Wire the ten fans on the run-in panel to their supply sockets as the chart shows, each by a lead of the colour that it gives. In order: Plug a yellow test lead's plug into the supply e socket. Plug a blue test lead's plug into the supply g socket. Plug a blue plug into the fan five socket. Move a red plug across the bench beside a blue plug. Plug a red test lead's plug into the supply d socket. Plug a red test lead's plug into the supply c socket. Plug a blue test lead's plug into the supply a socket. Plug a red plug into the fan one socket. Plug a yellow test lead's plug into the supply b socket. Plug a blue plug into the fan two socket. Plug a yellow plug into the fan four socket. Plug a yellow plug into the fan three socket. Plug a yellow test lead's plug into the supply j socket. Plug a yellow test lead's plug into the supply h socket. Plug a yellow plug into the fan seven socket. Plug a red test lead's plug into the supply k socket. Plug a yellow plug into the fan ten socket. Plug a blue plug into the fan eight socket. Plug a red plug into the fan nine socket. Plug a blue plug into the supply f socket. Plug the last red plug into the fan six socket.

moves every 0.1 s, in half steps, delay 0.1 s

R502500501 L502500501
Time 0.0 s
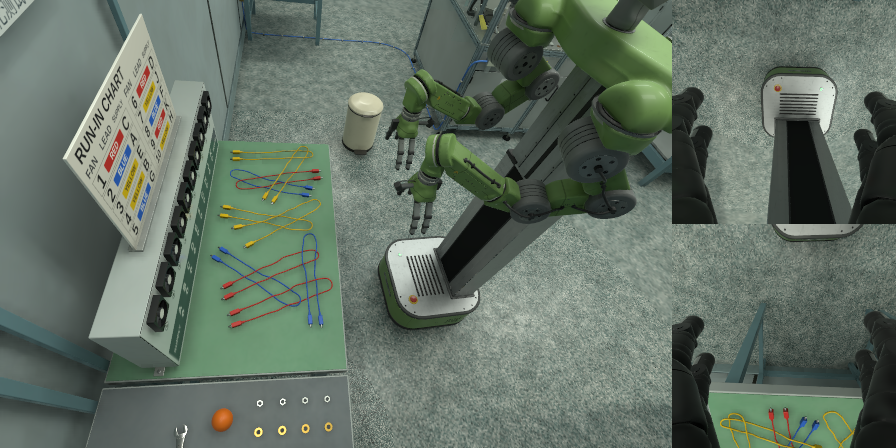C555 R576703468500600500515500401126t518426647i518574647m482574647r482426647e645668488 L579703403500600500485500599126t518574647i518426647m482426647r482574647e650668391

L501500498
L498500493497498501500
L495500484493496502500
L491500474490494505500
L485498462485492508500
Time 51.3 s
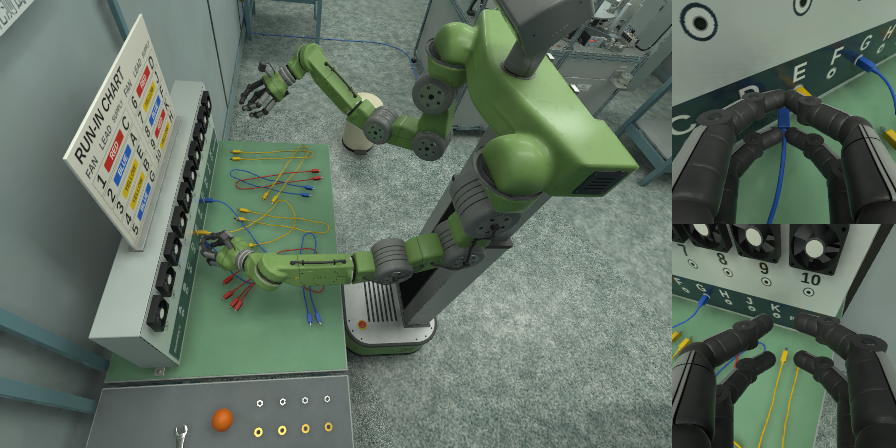C555 R446682482424556467460500591015t518484646i518516646m482516646r482484646e556677468 L431715375419541543547499588000t518505646i518495646m482492646r482508646e560688353

L521444534498454506500t500484492i500523487m500523488r500476487
L522446536501456509500t500484491i500524486m500524487r500475486
Re498498499 L522448536502456513500t500483491i500525485m500526486r500474486e526502525
L521450532503460516500t500482490i500526484m500527485r500473485
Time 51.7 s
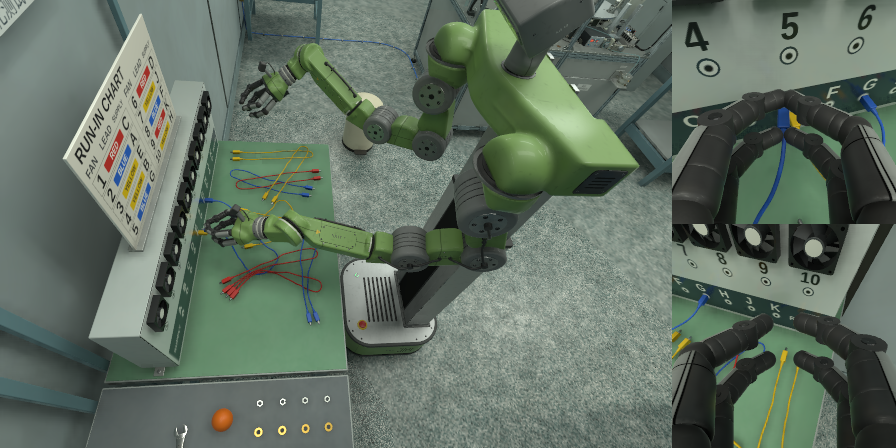C555 R446682482424556467460500591015t518484646i518516646m482516646r482484646e556677468 L435704381408538514515501599000t518505646i518495646m482492646r482508646e569684359

L517460524503468516500i500527483m500528484r500472484
L512472514503478511500t500481489i500529482m500529482r500471482
L506490506t500480488i500530481m500530481r500470481
L502496501t500479487i500531480m500531480r500469480
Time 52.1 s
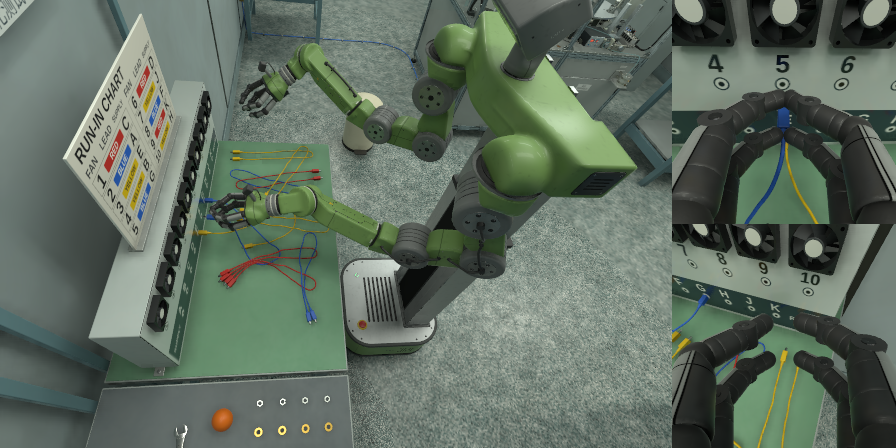C555 R446682483424556467460500592015t518484646i518516646m482516646r482484646e556677468 L438696386404529496495499600000t518505646i518495646m482492646r482508646e570687362

Lt500478487i500532479m500532479r500468479
Lt500478486i500533478m500533478r500467478
Lt500477486i500533477m500534477r500466477
Lt500476485i500534476m500535476r500465476
L503500497i500535475m500536475r500464475
Lt500475484i500536474m500537474r500463474
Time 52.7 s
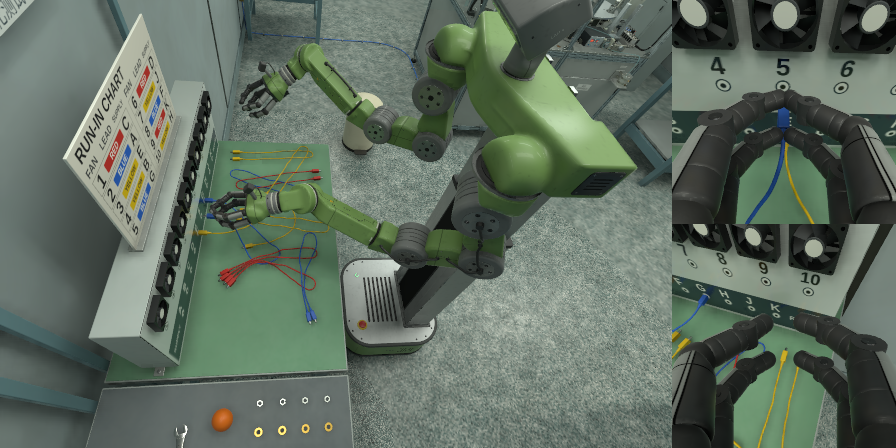C555 R446682482424556467460500592015t518484646i518516646m482516646r482484646e556677468 L438696386404529495495499600000t518505646i518495646m482492646r482508646e570687362

Lt500474483i500537473m500538473r500462473
Li500538472m500539472r500461472
Lt500473482i500539471m500539471r500461471
Re503492499 L501498498t500472481i500540469m500540469r500460469e496486501
L486496498499500496500t500472480i500540468m500541468r500459468e482480505
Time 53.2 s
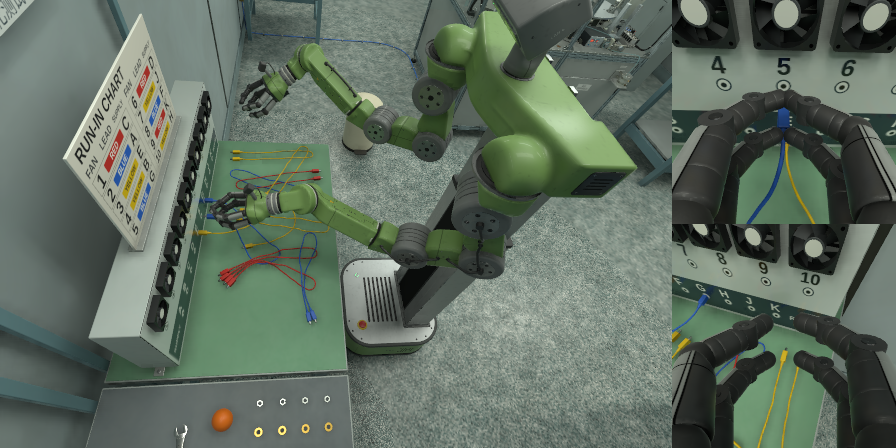C555 R446682482424556467460500592015t518484646i518516646m482516646r482484646e556676468 L438696385404529495495500600000t518504645i518495646m482492646r482508646e570686362

L472496497499500489500t500471480i500541467m500542467r500458467
L465498497500498485500t500470479i500542466m500543466r500457466
L465494497502498488500i500543465m500543465r500457465
L476496496t500470478i500543464r500457464
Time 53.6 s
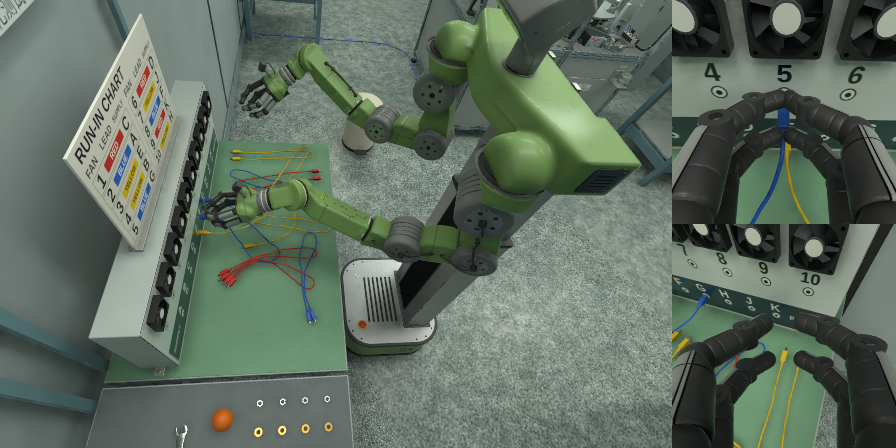C555 R446682482424556467460500592015t518484646i518516646m482516646r482484646e556676468 L432696385407536494494500600000t518504645i518495646m482492646r482508646e564683363

L488498498
L492498498
L492496498
Lm500544464
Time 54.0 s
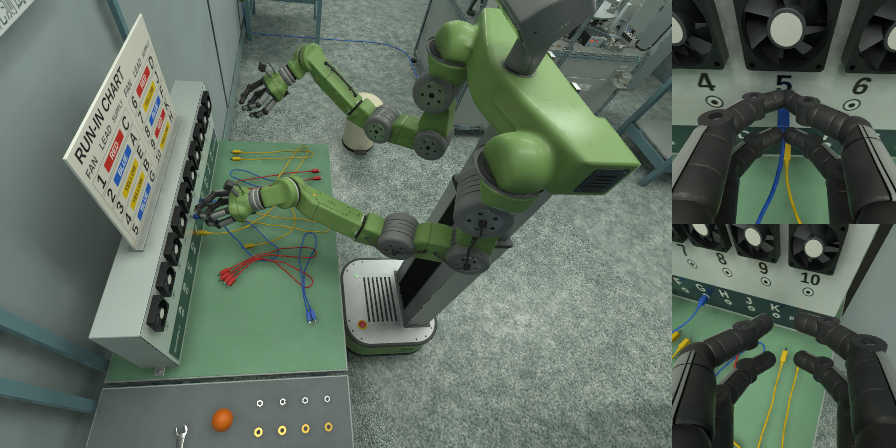C555 R446682482424556467460500592015t518484646i518516646m482516646r482484646e556676468 L428696385407537494494500600000t518504645i518495646m482492646r482507646e559681364

hold
L499498497500500500500
L499498497
hold
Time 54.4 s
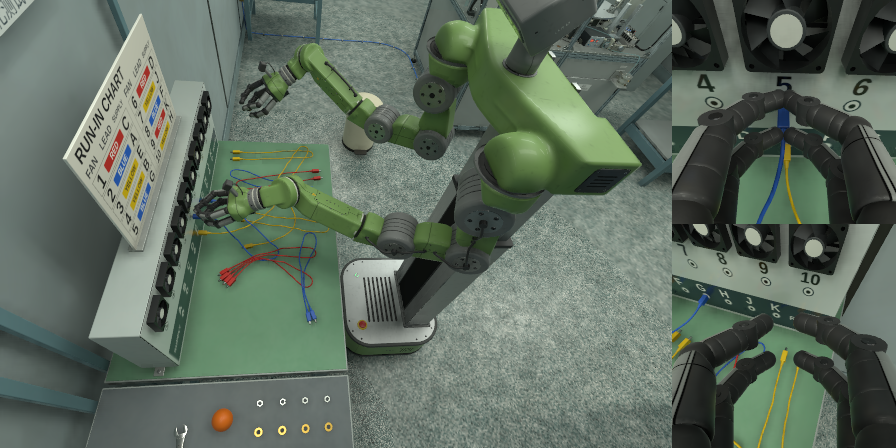C555 R446682482424556467460500592015t518484646i518516646m482516646r482484646e556676468 L428696385408538494494500600000t518504645i518495646m482492646r482508646e559680364

hold
L494498498
L486498498
L480498496
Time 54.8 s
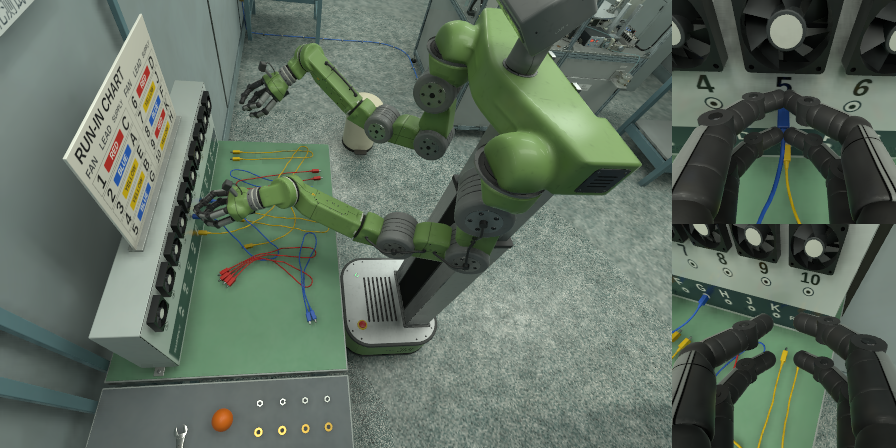C555 R446682482424556467460500592015t518484646i518516646m482516646r482484646e556676468 L427696385408538494494500600000t518504645i518495646m482492646r482507646e558680364

L474498496
L474498496
Lm500544465r500457465
L489500496
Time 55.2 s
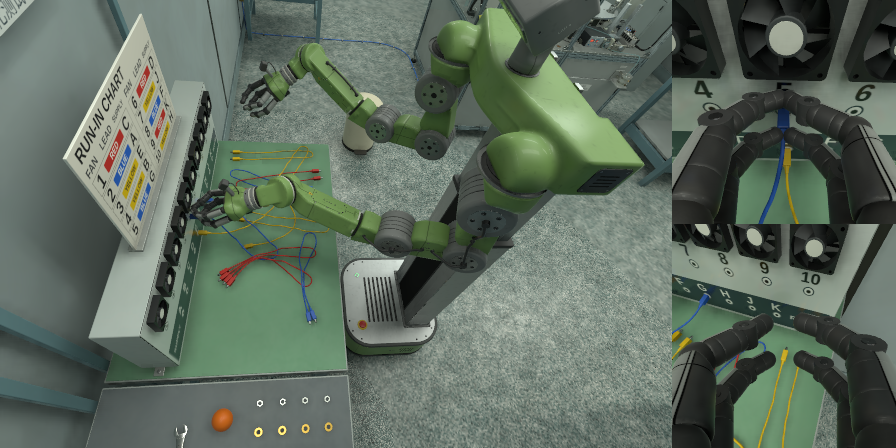C555 R447682483424556467460500591015t518484646i518516646m482516646r482484646e556676468 L426696385408539494494500600000t518504645i518495646m482492646r482508646e556680365

L499500497
L504500499
L506500500
L507500498
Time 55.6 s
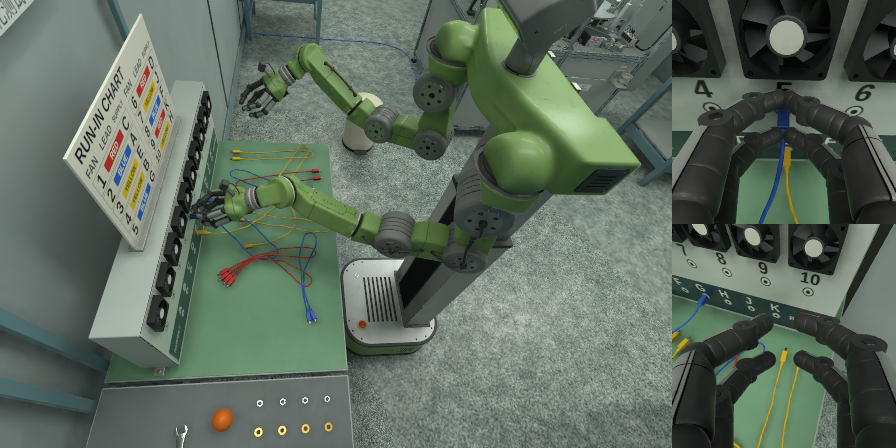C555 R445683482424556467460500591015t518484646i518516646m482516646r482484646e556676468 L426696385408538494494500600000t518504645i518495646m482492646r482507646e557680365

hold
hold
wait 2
Lt500474482i500538470m500540470r500461470
Lt500489493i500520487m500522487r500478487
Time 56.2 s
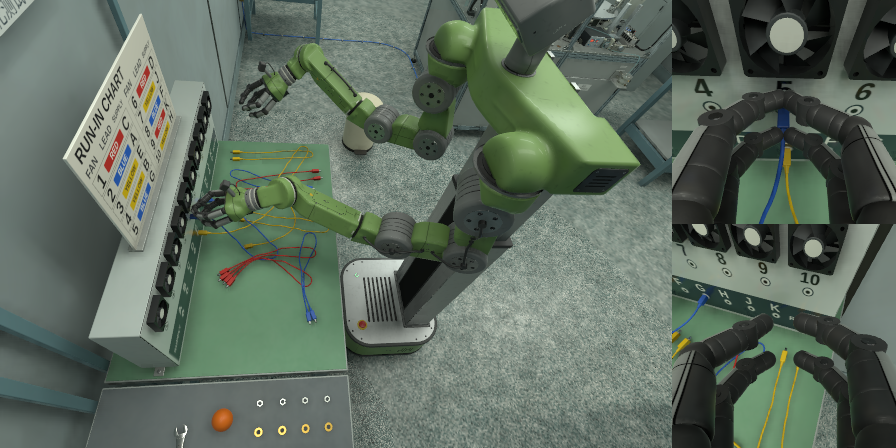C555 R446682483424556467460500592015t518484646i518516646m482516646r482484646e556676468 L426696385408538494494500600000t518504645i518495646m482492646r482507646e558680365

Lt500506500i500497499m500500498r500501498
Lt500511502i500489501m500492501r500508501
Lm500491501r500509501
Lt500506501m500492501r500509501
Lm500497500r500503500
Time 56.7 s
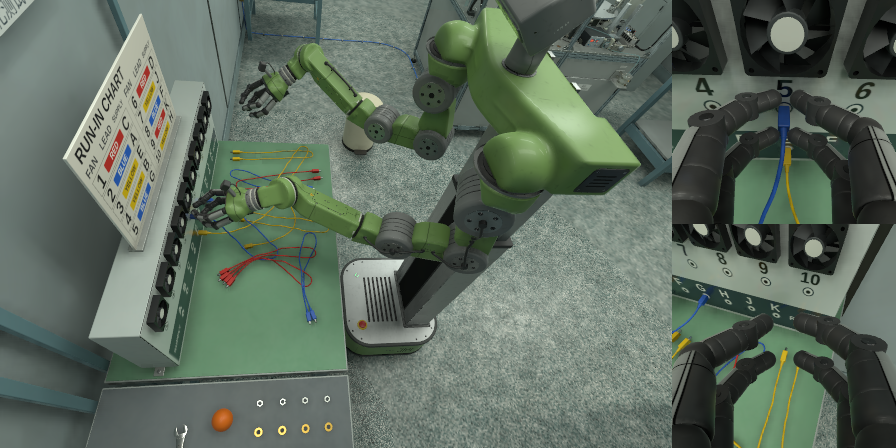C555 R446682482424556467460500592015t518484646i518516646m482516646r482484646e556676468 L427696385408538494494500600012t518515647i518486646m482485647r482514647e558680364

hold
L516492501m500501500
L539480504501500498500r500499500
L555464520501500490500
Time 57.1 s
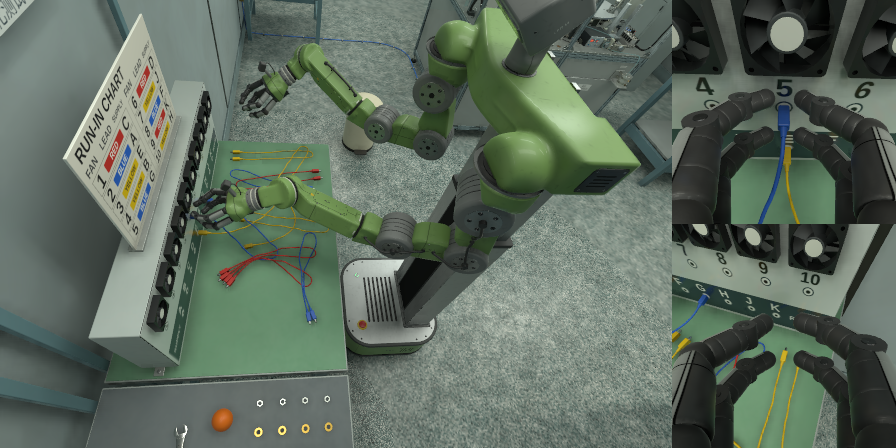C555 R446682483424556467460500591015t518484646i518516646m482516646r482484646e556676468 L429695385408538494494500600015t518515646i518485647m482484646r482516646e561681364

L561452540500500479500
L556450549502500475500e500470519
L543458543501500477500e489478520
L526472529501500484500e488488517
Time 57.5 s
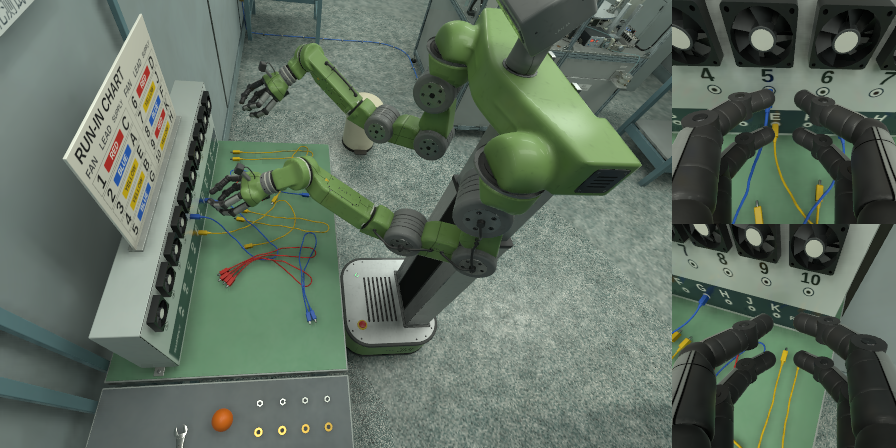C555 R446682483424556467460500592015t518484646i518516646m482516646r482484646e556676468 L440687393413550495494500600015t518516646i518485647m482484647r482516646e562676367

L513486513e493494510
Le497498503
hold
hold
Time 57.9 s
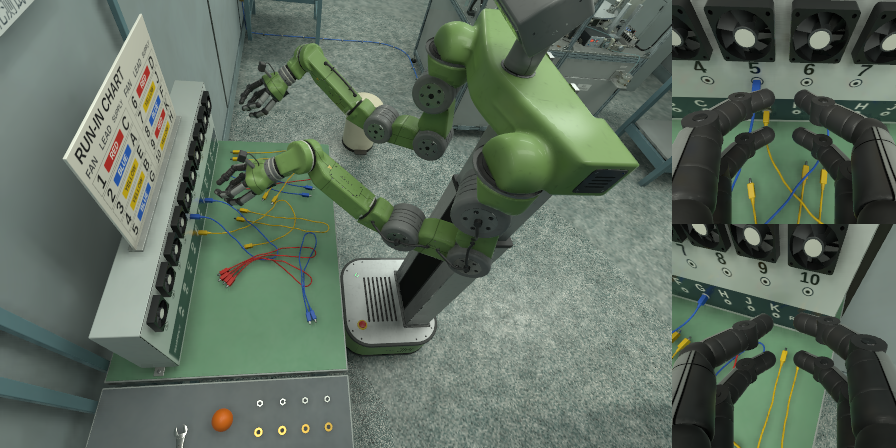C555 R446682483424556467460500592015t518484646i518516646m482516646r482484646e556676468 L443684396416554495494500600015t518516646i518485647m482484647r482516646e561675368

R498504480 L500498479500502500500
R489514450500498500500 L498498449501504498500
R478526417500496500500 L494498414501508498500
R474532393500494500500 L494498389501510498500
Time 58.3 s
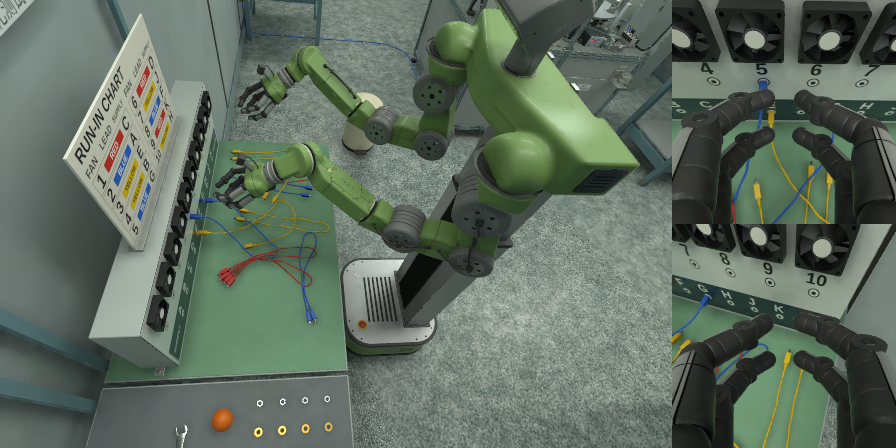C555 R445684478424556466459500591015t518484646i518516646m482516646r482484646e556677467 L442684392416555496495500600015t518516646i518485647m482484647r482516646e562675366

R471536380500494500500 L496498375501512498500
R472536378500494500500 L499496372501512498500
R479530376499492502500 L504496371500514500500
R488522374499492502500 L507498372498516499500
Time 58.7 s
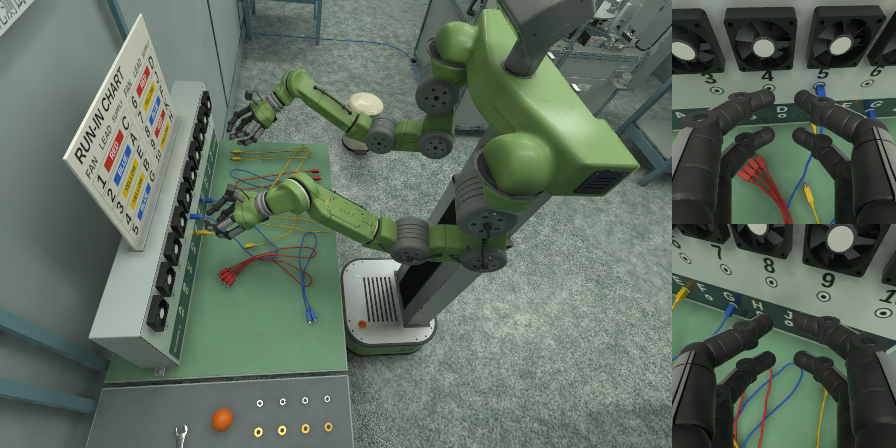C555 R438692451426557463455500589015t518484646i518516646m482516646r482484646e556681458 L441684363417556504505500600015t518516646i518484647m482484647r482516646e565676355

R497514371499492502500 L509496375498516499500
R506508370499490502500 L509494375501516498500
R510506371500490500500 L511498373501516498500
R511504369500490500500 L511498373500516500500
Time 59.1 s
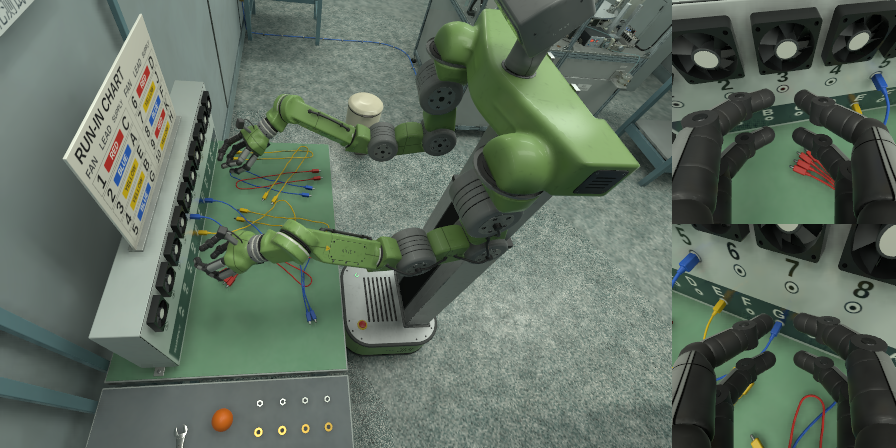C555 R437695427428556459450500587015t518484646i518516646m482516646r482484646e556682453 L442684340419557513516500599015t518516646i518484647m482484647r482516646e564675348

R511502369499490502500 L525498382500514500500
R510502371497490501500 L548496396499512502500
R511502373497490501500 L563496421499508502500
R514504372499490502500 L566498452500504500500
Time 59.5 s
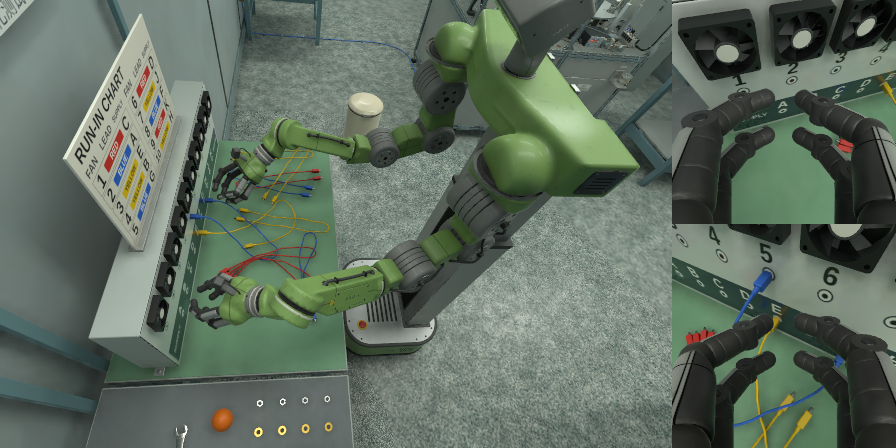C555 R438697395431556453443500582015t518484646i518516646m482516646r482484646e553681444 L449683313420556522527500596015t518516646i518484647m482484647r482516646e563673337

R521520381499490502500 L547498477
R532540393497492501500 L522498497
R546568416497494501500
R557592441
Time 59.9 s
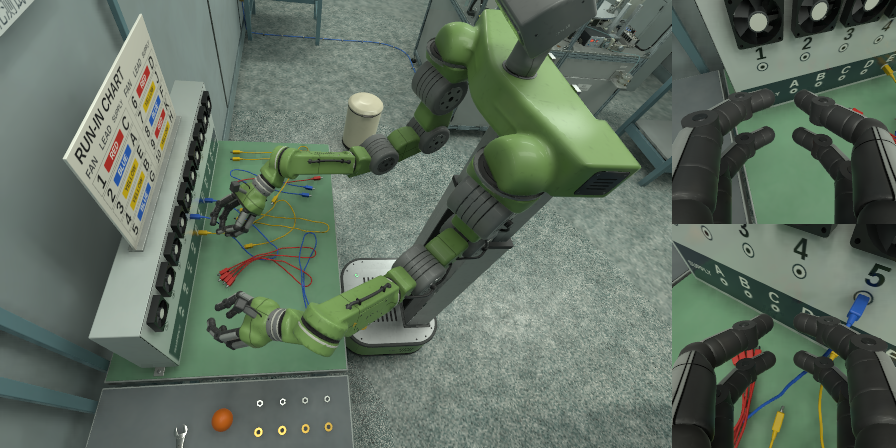C555 R443701373434555449439499579015t518484646i518516646m482516646r482484646e552681438 L457683308420556523528500596015t518516646i518484647m482484647r482516646e566673337

R549598465 Le490518493
R526588479499498502500e515518500 Le492520493
R492560491
R461526502
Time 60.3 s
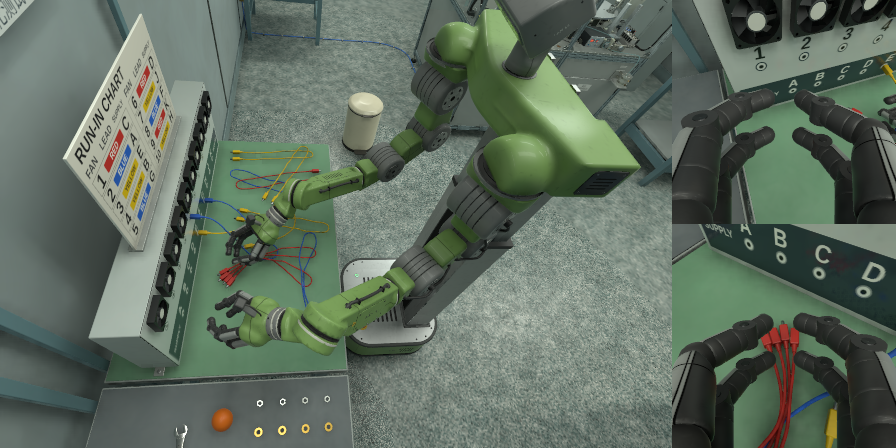C555 R451720363434555448438499578015t518484646i518516646m482516646r482484646e558687437 L457683308421556523528500596015t518516646i518484647m482484647r482516646e565675337

R460504508
R480498508
hold
hold
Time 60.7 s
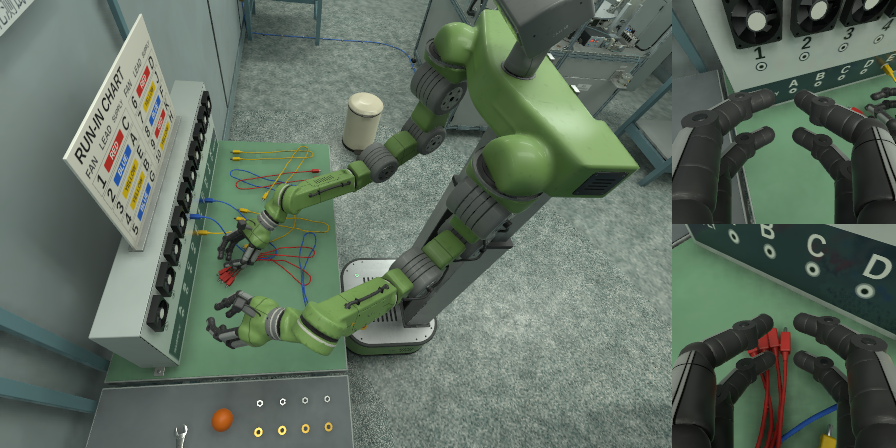C555 R445724364434554448437499578015t518484646i518516646m482516646r482484646e553687436 L456683308421556523528500596015t518516646i518484647m482484647r482516646e565676337

L504496501
hold
hold
R499500504
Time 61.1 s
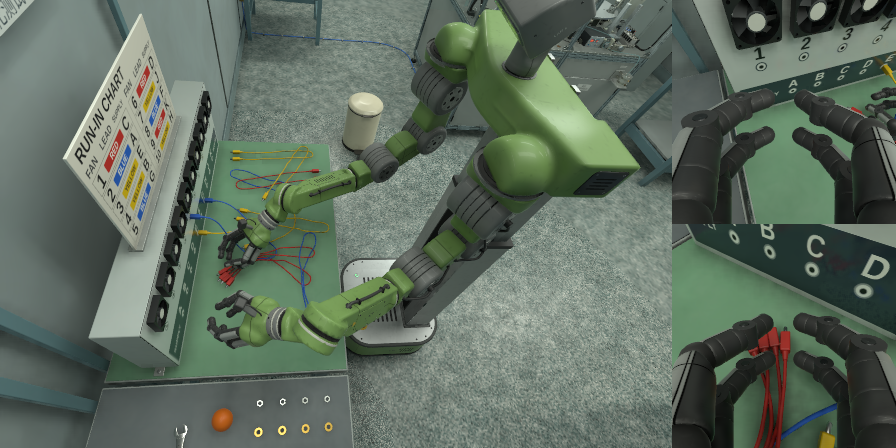C555 R445724364434554448437499578015t518484646i518516646m482516646r482484646e553686435 L457683308421556523528500596015t518516646i518484647m482484647r482516646e565675337

R501500504
hold
hold
hold
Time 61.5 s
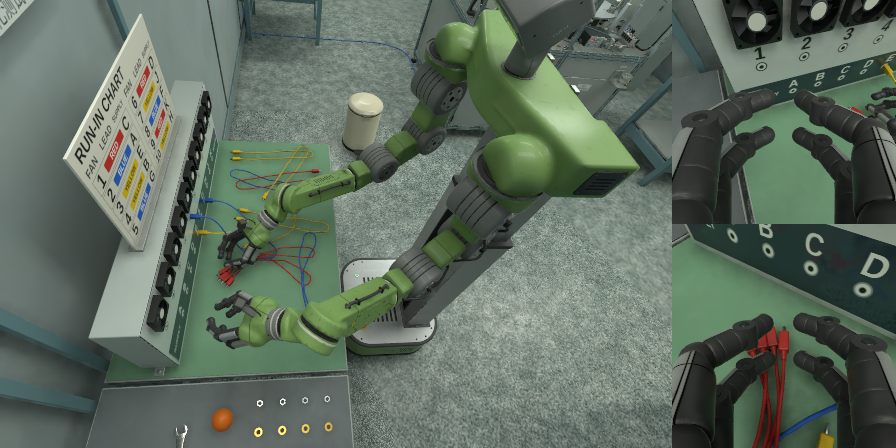C555 R445724364434554448437499578015t518484646i518516646m482516646r482484646e553687436 L457683308421556523528500596015t518516646i518484647m482484647r482516646e565675337

R489510501500502500500
R479522500498506499500
R479526500
R490524499500502500500
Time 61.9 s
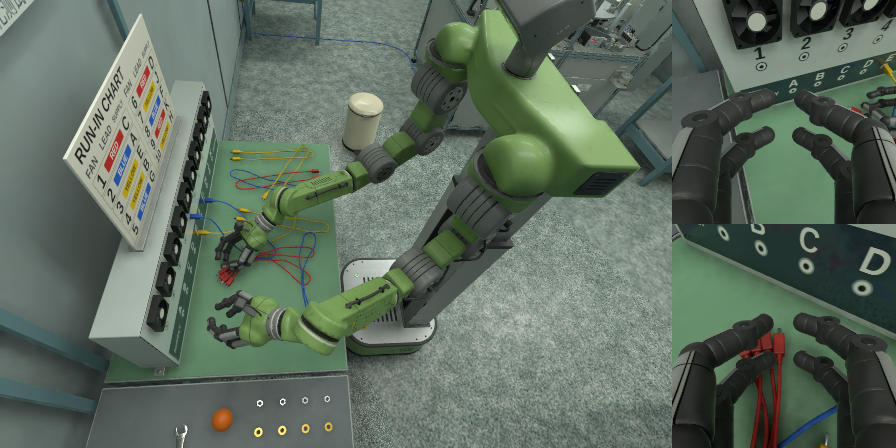C555 R441728363433554449439500579015t518484646i518516646m482516646r482484646e550687434 L457683308421556523528500596015t518516646i518484647m482484647r482516646e565675337

R497514501
R504508501
R508506496
R509506490m500499500r500497501
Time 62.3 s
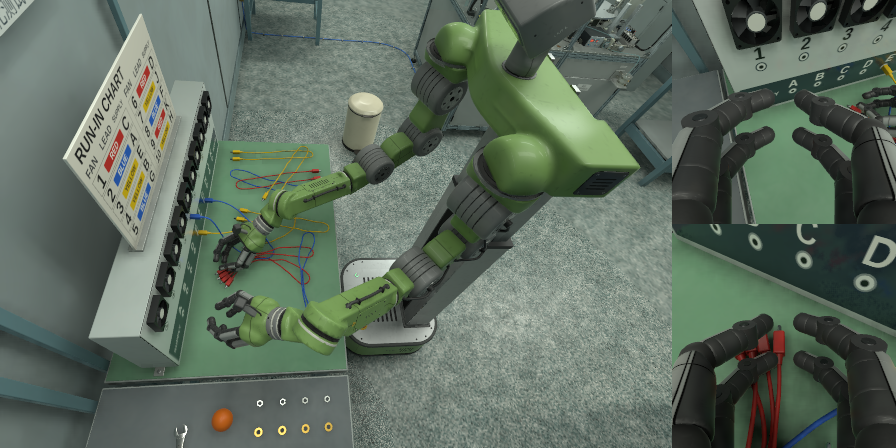C555 R441729363433554449440500580015t518484646i518516646m482516646r482487645e549687434 L457683308421556523528500596015t518516646i518484647m482484647r482516646e565675337

R513506487m500499501r500496502
R513506487r500495502
R511506493r500494502
Rr500495502
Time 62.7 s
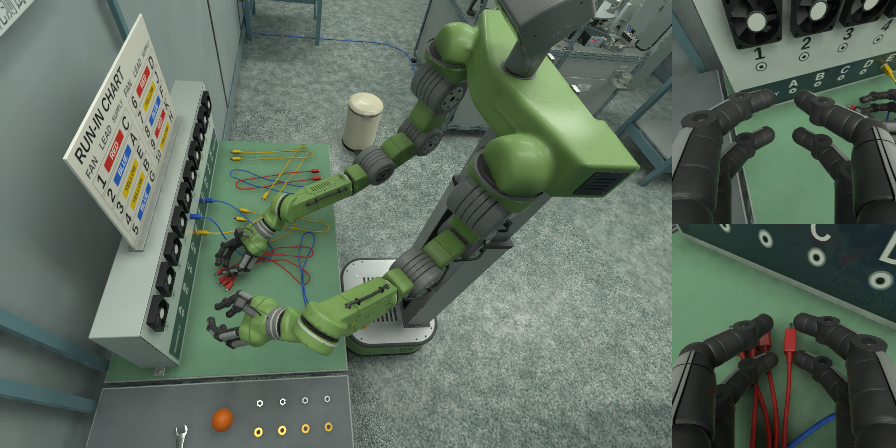C555 R442730361433554449440500580015t518484646i518516646m482515647r482486646e550687433 L457683308421556523528500596015t518516646i518484647m482484647r482516646e565675337

R501504504
R497506510t500502500i500498500m500496499r500500501
Rt500504500i500495500m500493499r500504500
Rt500504500
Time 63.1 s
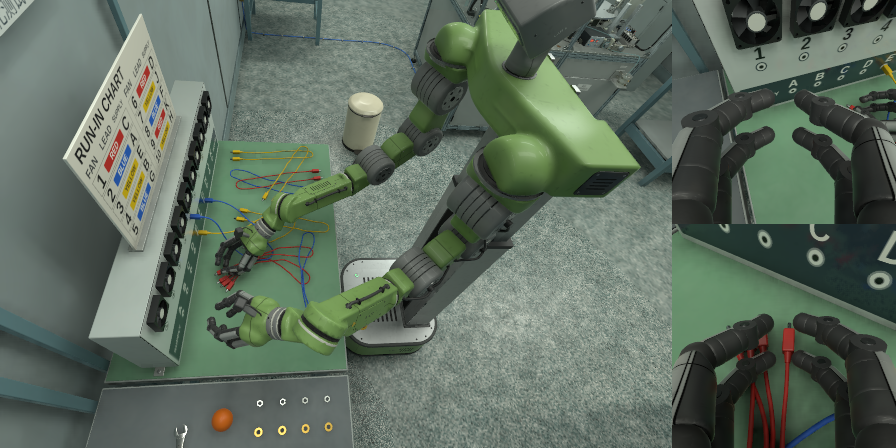C555 R442730361433554449439500580012t518486646i518514646m482512647r482485647e550687433 L457683308421556523528500596015t518516646i518484647m482484647r482516646e565675336

Rt500504500i500495500m500495500r500506499
R501506504t500504500i500495500m500495500r500506499
Rt500504500i500495500m500495500r500501500
Rt500504500i500495500m500495500
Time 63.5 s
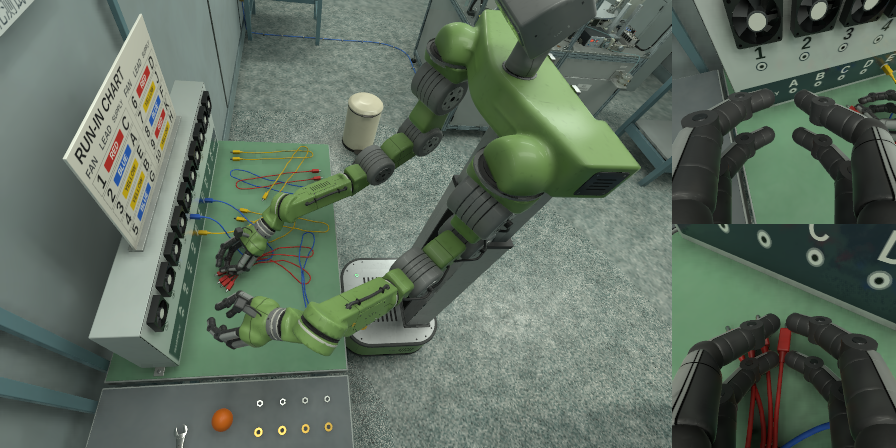C555 R442730361433554449439500580001t518491646i518508647m482507647r482487647e550687433 L457683308421556523528500596015t518516646i518484647m482484647r482516646e565675336

Rt500504500i500495500m500500499
Rt500504500i500495500m500501499
Rt500505500i500494500
R503506503t500506499i500494499
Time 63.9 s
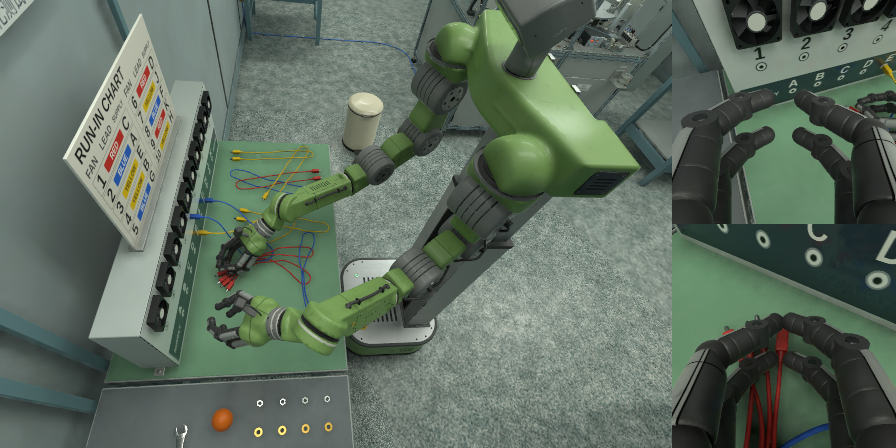C555 R442730361433554449440500580000t518493647i518506648m482506646r482487647e550687433 L457683308421556523528500596015t518516646i518484647m482484647r482516646e565675337

Rt500503499i500495498r500502499
Rt500511494i500482491m500487494r500515494
Rt500522486i500466478m500471483r500531483
Rt500533477i500454462m500460469r500543469
Rt500534475i500452458m500458465r500545466
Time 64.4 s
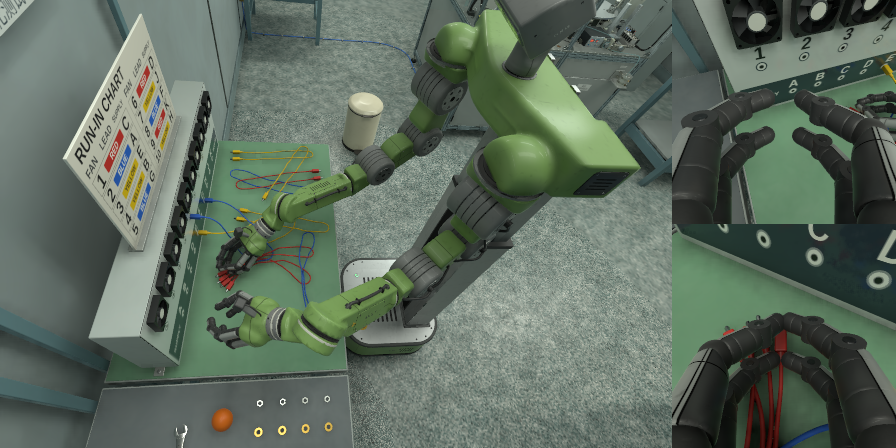C555 R442730361433554449440500580000t518495647i518505648m482504645r482489646e550687433 L457683308421556523528500596015t518516646i518484647m482484647r482516646e565675337

Rt500533476
hold
hold
hold
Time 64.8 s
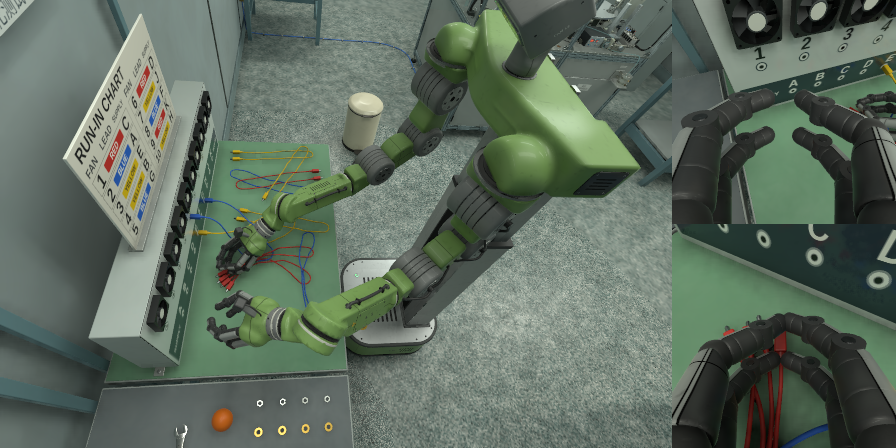C555 R442730361433554449440500580000t518497646i518505648m482504645r482489646e550687433 L457683308421556523528500596015t518516646i518484647m482484647r482516646e565675337

hold
hold
Rr500545465
hold
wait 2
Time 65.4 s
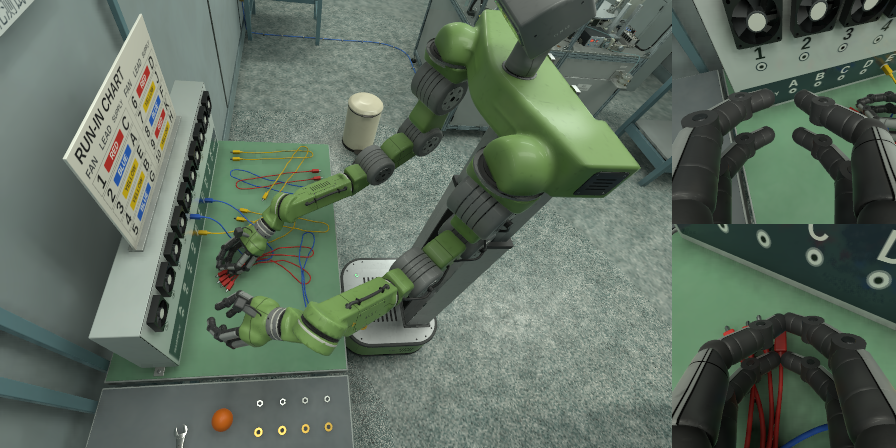C555 R442730361433554449440500580000t518497646i518505648m482504645r482489646e550687433 L457683308421556523528500596015t518516646i518484647m482484647r482516646e565675337

hold
hold
hold
hold
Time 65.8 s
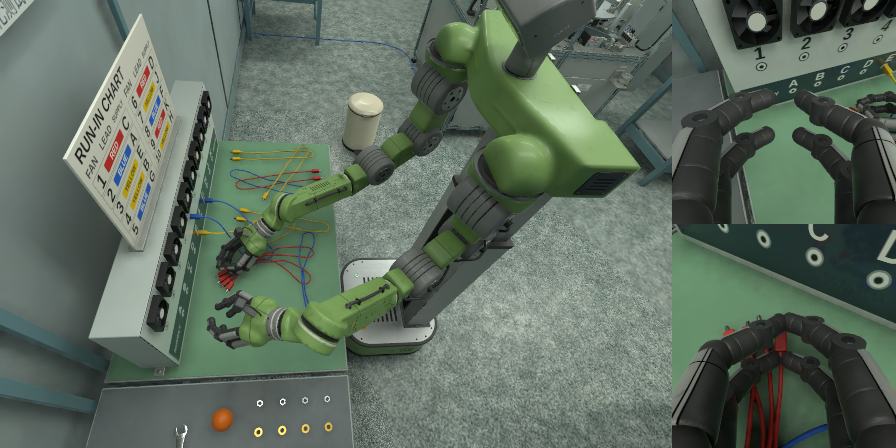C555 R442730361433554449440500580000t518497646i518505648m482504645r482489646e550687433 L457683308421556523528500596015t518516646i518484647m482484647r482516646e565675337

hold
hold
hold
hold
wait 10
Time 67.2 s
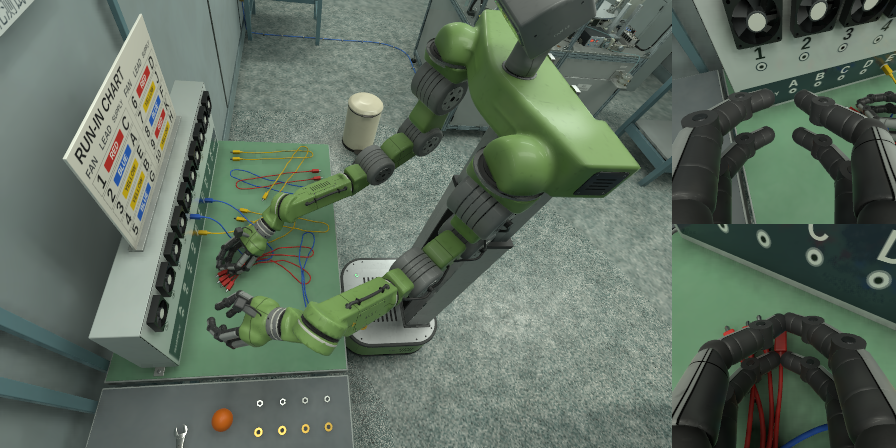C555 R442730361433554449440500580000t518497646i518505648m482504645r482489646e550687433 L457683308421556523528500596015t518516646i518484647m482484647r482516646e565675337

hold
hold
hold
hold
R506484506
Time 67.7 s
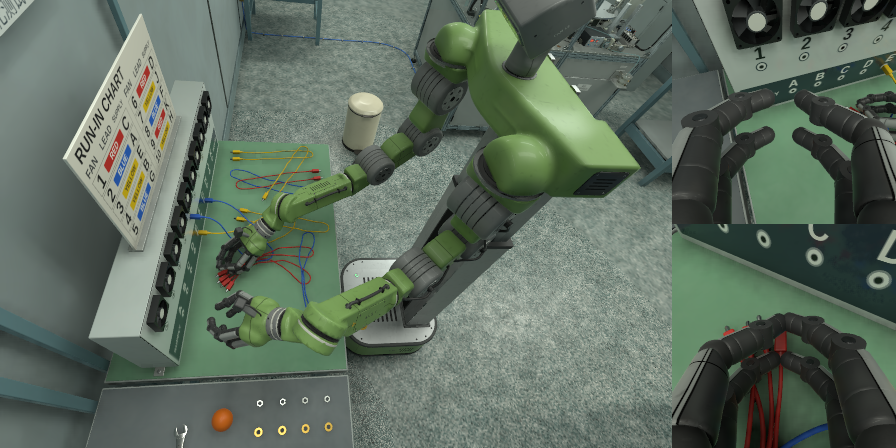C555 R442730361433554449440500580000t518497646i518505648m482504645r482489646e550687433 L457683308421556523528500596015t518516646i518484647m482484647r482516646e565675337

R514466509503502499500
R530458510500508500500
R546464513500514500500
R556474514500518500500
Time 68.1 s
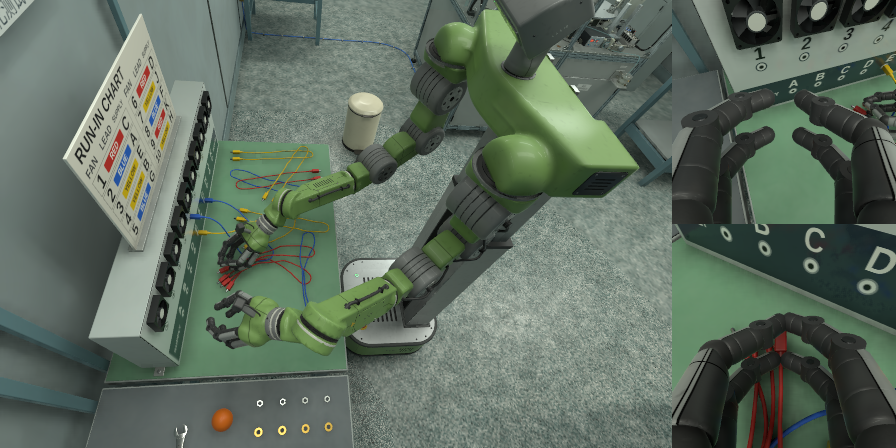C555 R446725363432555452443500582000t518497646i518505648m482504645r482489646e556686435 L456683308421556523528500596015t518516646i518484647m482484647r482516646e565675337

R558480515500520500500
R555486511500520500500
R545488510499516502500
R527492507499510502500
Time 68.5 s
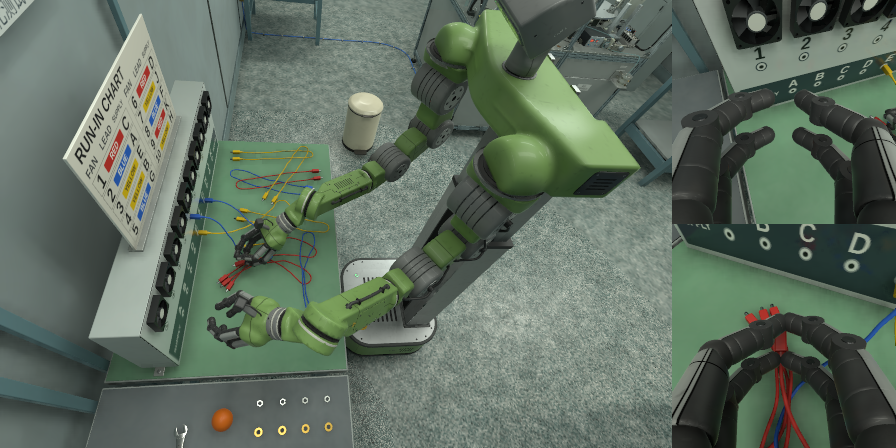C555 R457721366426555462454500589000t518497646i518505648m482504646r482489646e565687439 L457683308421556523528500596015t518516646i518484647m482484647r482516646e565675336

hold
hold
Rm500458464
hold
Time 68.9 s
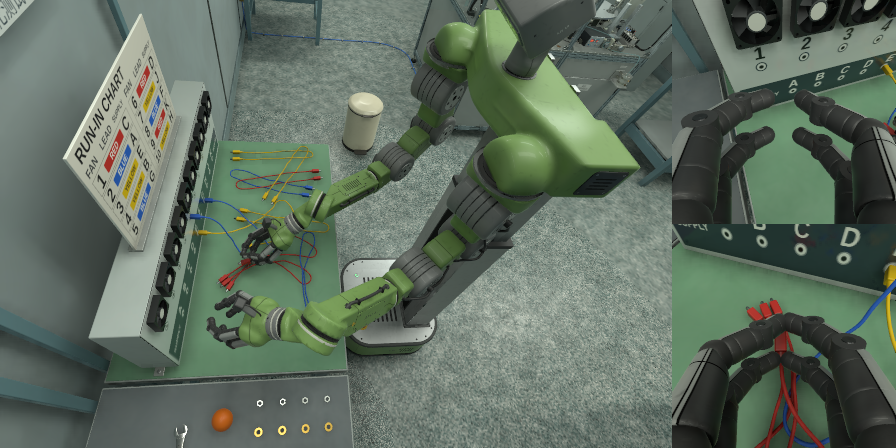C555 R459720366424554464457500590000t518497646i518505648m482504646r482489646e566688439 L457683308421556523528500596015t518516646i518484647m482484647r482516646e565675336

hold
R519488512500498500500
R545474529501496498500
R572462544501496498500
R591452557501496498500
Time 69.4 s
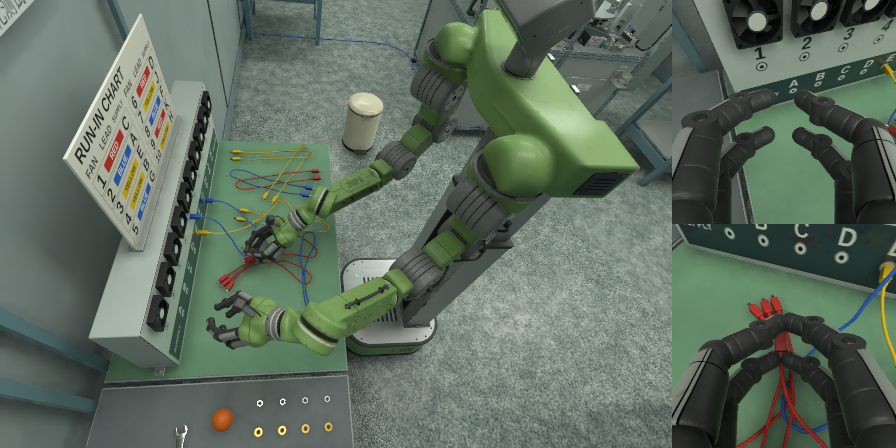C555 R463718369425555463456500590000t518497646i518505648m482504646r482489646e570687442 L457683308421556523528499596015t518516646i518484647m482484647r482516646e565675337

R603454567501496498500
R605464573
R603478579501500498500
R599490584503502499500
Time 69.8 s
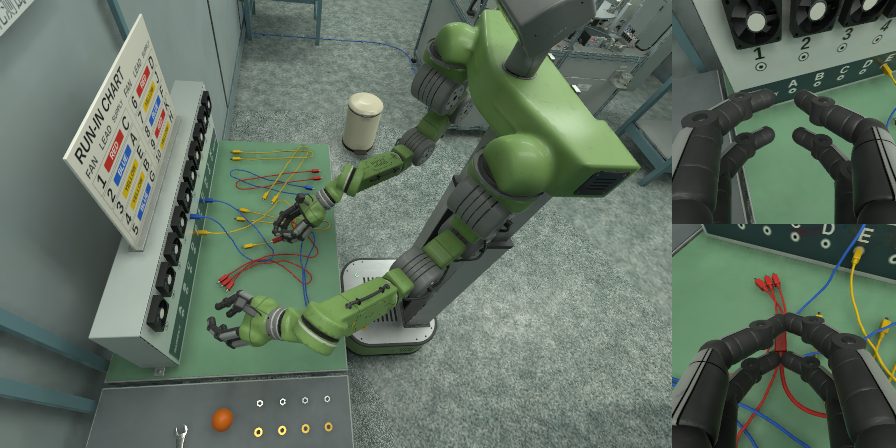C555 R486708384427556461453500588000t518497646i518505648m482504646r482489646e592683461 L457683308421556523528500596015t518516646i518484647m482484647r482516646e565675336

R593502589503506499500
R582510591501510498500
R557524590501512498500
R531538588501516498500
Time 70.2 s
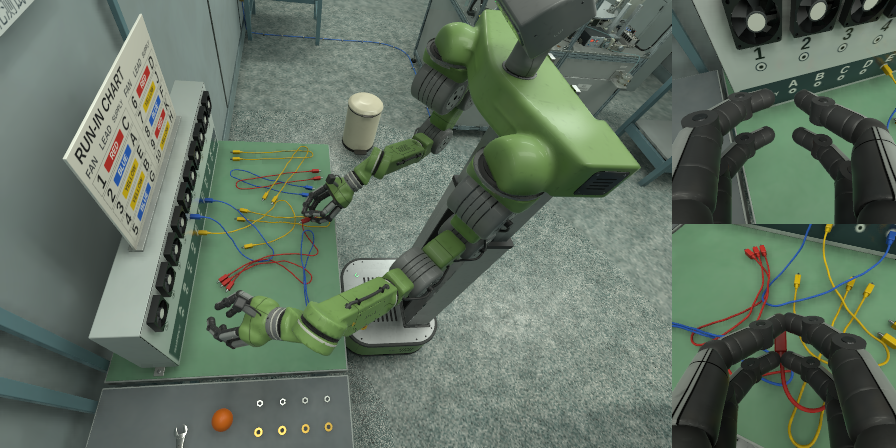C555 R505709402426557465457500590000t518497646i518505648m482504646r482489646e609687476 L457683308421556523528500596015t518516646i518484647m482484647r482516646e564675336

R508546578501518498500
R493548569501518498500
R486552556502516501500
R485552546502512501500
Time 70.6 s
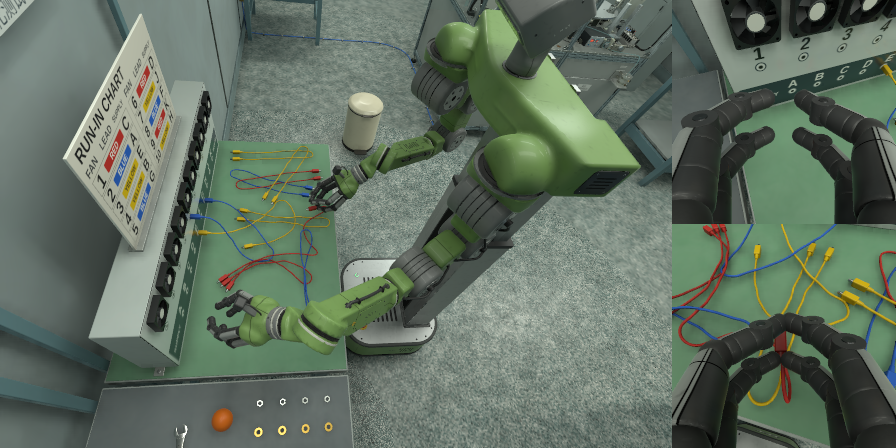C555 R505719418423558474468500595000t518497646i518505648m482504646r482489646e619688475 L457683309421556523528500596015t518516646i518484647m482484647r482516646e565675336

R487550527500508500500
R492548512
R495532503t500527481i500458466m500463471r500540472
R499514502t500510493i500480486m500483489r500522489
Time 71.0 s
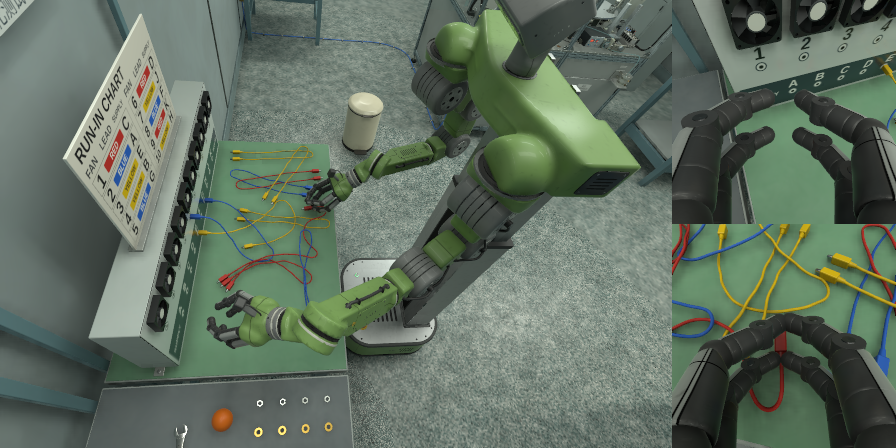C555 R503729423421558477473500596000t518497646i518505648m482504646r482489646e620690472 L457683309421556523528500596015t518516646i518484647m482484647r482516646e565675336

Rt500493500i500504497m500505499r500501499
Rt500489501i500510499m500511501r500495501e499550504
Rm500512501r500494501e499550504
Rm500511502r500493501e499550504
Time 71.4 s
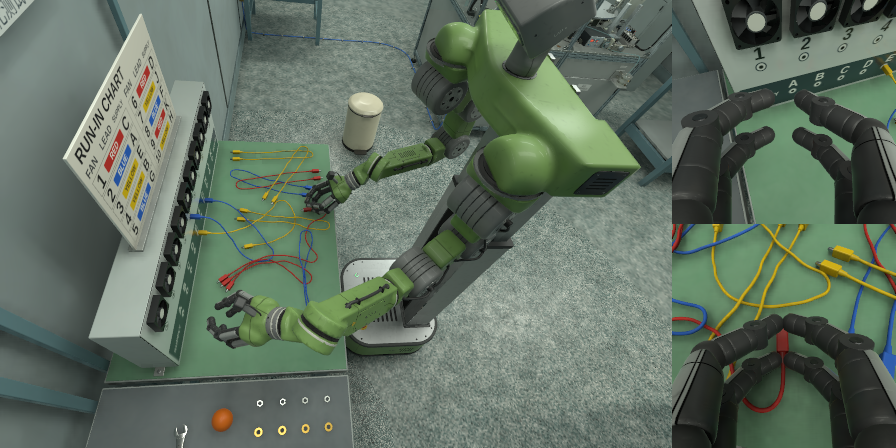C555 R503730423421558478473500596006t518488646i518510646m482511646r482488646e620690472 L457683308421556523528500596015t518516646i518484647m482484647r482516646e565675336

Rm500504501r500498500e499550504
Rm500500501e499550504
Ri500501500m500498500e499550504
Re499550504
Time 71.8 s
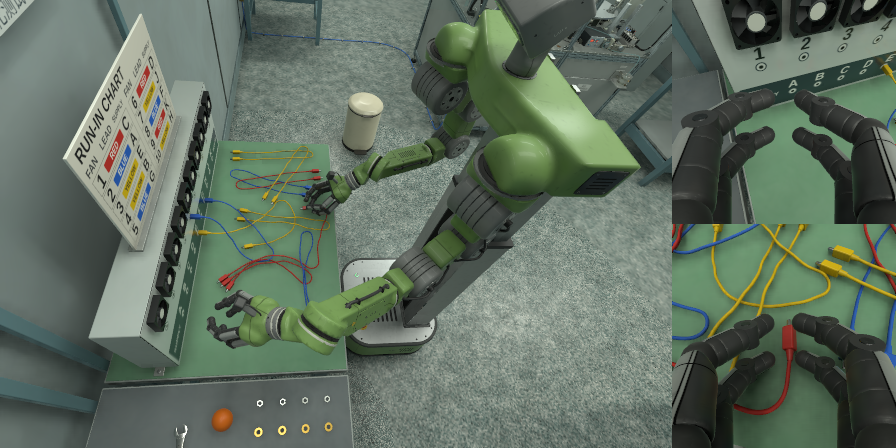C555 R503730423421558478473500596014t518485647i518515647m482517647r482484647e620690472 L457683309421556523528500596015t518516646i518484647m482484647r482516646e565675336

R503478499
R503452499
R492432485499492502500
R473426466499480504500
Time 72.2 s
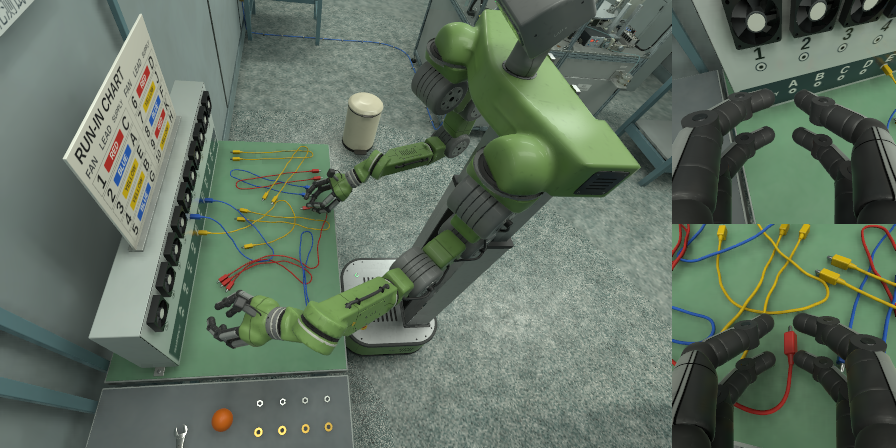C555 R503724422422558477472500596015t518485647i518515647m482516647r482484647e620689472 L457683309421556523528500596015t518516646i518484647m482484647r482516646e565675336

R463434457499476504500
R466448462498478506500
R478468476499486504500
R492486491
